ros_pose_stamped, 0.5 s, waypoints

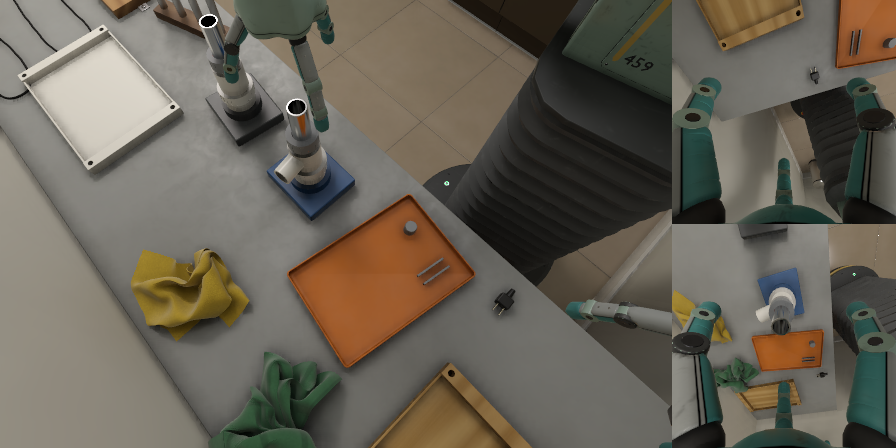R 419 -407 1143, 0 -1 -100, -55 83 -1, 142, tips 0 -82 146, 71 41 147, -71 41 147. L 477 105 1120, 0 0 -100, 0 -100 0, 142, tips 0 82 147, 71 -41 147, -71 -41 147. Base. Camera 657 -151 1511, -26 -22 -94, -59 81 -3
right_pose: {position: {x: 0.4191, y: -0.4075, z: 1.1427}, orientation: {x: -0.287, y: 0.958, z: -0.003, w: 0.000}}
right_gripper: {position: 0.1421}
right_thumb: {thumb_x: 0.0000, thumb_y: -0.0821, thumb_z: 0.1464}
right_index: {index_x: 0.0708, index_y: 0.0407, index_z: 0.1466}
right_middle: {middle_x: -0.0711, middle_y: 0.0410, middle_z: 0.1469}
left_pose: {position: {x: 0.4769, y: 0.1051, z: 1.1198}, orientation: {x: -1.000, y: -0.001, z: 0.001, w: 0.001}}
left_gripper: {position: 0.1421}
left_thumb: {thumb_x: 0.0000, thumb_y: 0.0820, thumb_z: 0.1466}
left_index: {index_x: 0.0711, index_y: -0.0410, index_z: 0.1465}
left_middle: {middle_x: -0.0711, middle_y: -0.0410, middle_z: 0.1465}
base: {forward: 0.0000, left: 0.0000, turn_left: 0.000}

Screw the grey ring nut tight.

right_pose: {position: {x: 0.3491, y: -0.4076, z: 1.1691}, orientation: {x: -0.220, y: 0.975, z: -0.002, w: 0.002}}
right_thumb: {thumb_x: 0.0000, thumb_y: -0.0826, thumb_z: 0.1470}
right_index: {index_x: 0.0708, index_y: 0.0406, index_z: 0.1467}
right_middle: {middle_x: -0.0710, middle_y: 0.0410, middle_z: 0.1470}
left_pose: {position: {x: 0.4764, y: 0.1047, z: 1.1206}, orientation: {x: -1.000, y: 0.000, z: 0.001, w: 0.001}}
base: {forward: 0.0001, left: 0.0001, turn_left: 0.000}
